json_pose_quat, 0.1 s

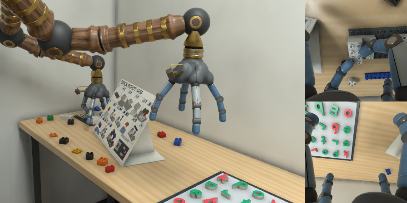R 631 28 268, 0 0 -100, 0 100 0, 195, tips 0 -110 179, 109 0 179, 0 109 179, -109 0 179. L 291 712 48, 0 0 -100, -98 21 0, 26, tips 0 23 162, 135 0 167, 0 -23 162, -134 0 167. Base. Camera 429 -851 540, 10 96 -25, 99 -9 5
{"right": {"position": [0.631, 0.028, 0.268], "rotation": [0.002, -0.001, 1.000, 0.000], "gripper": 0.195, "thumb": [0.000, -0.110, 0.179], "index": [0.109, 0.000, 0.179], "middle": [0.000, 0.109, 0.179], "ring": [-0.109, 0.000, 0.179]}, "left": {"position": [0.291, 0.712, 0.048], "rotation": [0.002, -0.628, 0.778, -0.001], "gripper": 0.026, "thumb": [0.000, 0.023, 0.162], "index": [0.135, 0.000, 0.167], "middle": [0.000, -0.023, 0.162], "ring": [-0.134, 0.000, 0.167]}, "base": [0.000, 0.000, 0.000]}

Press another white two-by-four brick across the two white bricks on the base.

{"right": {"position": [0.631, 0.026, 0.269], "rotation": [0.002, 0.000, 1.000, 0.001]}, "left": {"position": [0.290, 0.710, 0.059], "rotation": [0.002, -0.635, 0.773, -0.001], "gripper": 0.025, "thumb": [0.000, 0.022, 0.161], "index": [0.135, 0.000, 0.168], "middle": [0.000, -0.022, 0.161], "ring": [-0.135, 0.000, 0.166]}}
